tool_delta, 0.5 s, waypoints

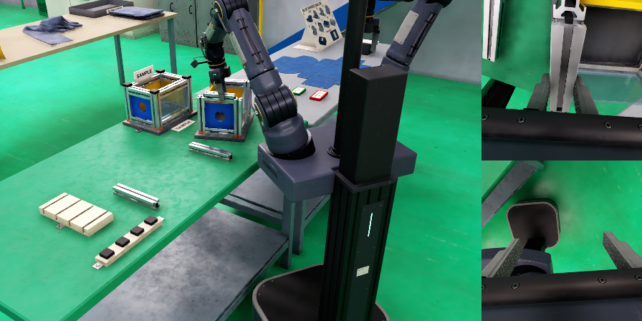R 464 537 1844, 0 100 0, 92 0 38, 110. L -71 703 1790, 17 99 -3, 18 0 98, 30. Base. Camera 888, 0 49 87, 100 0 0

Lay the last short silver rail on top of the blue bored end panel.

R501499500 L505500519500496500490 B500500500
